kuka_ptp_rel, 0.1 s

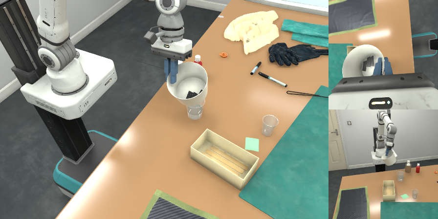R joints -4 16 93 -17 68 -75, 589 -21 293, 9 -27 -96, -99 6 -11, 6. Torso joints 530. Camera 909 -560 832, -37 57 -73, 87 49 -7

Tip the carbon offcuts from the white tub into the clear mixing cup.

PTP_REL {A1 -1.19, A2 -0.10, A3 0.92, A4 3.65, A5 -1.17, A6 -0.17}
GRIP(0.0)
